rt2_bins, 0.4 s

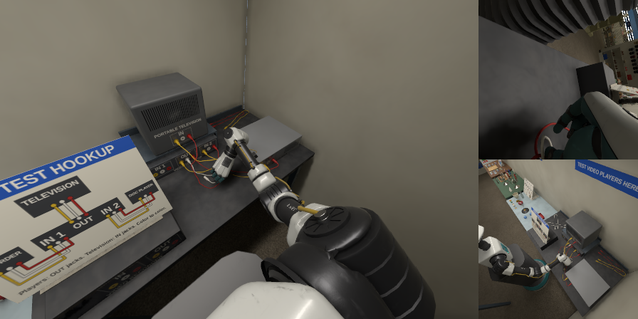R 492 -270 41, 36 29 -89, -62 78 0, 10, tips 15 29 125, 16 65 125, 6 43 74, -10 40 66, -22 39 59. Base. Head -38 45. Camera 68 -54 668, 53 -43 -73, -62 -79 1

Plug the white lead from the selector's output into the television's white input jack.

0 126 125 120 127 130 128 229 128 128 128 128 128 128 128 128 128 128 128 128 128 128 128 128 128 128 128 128
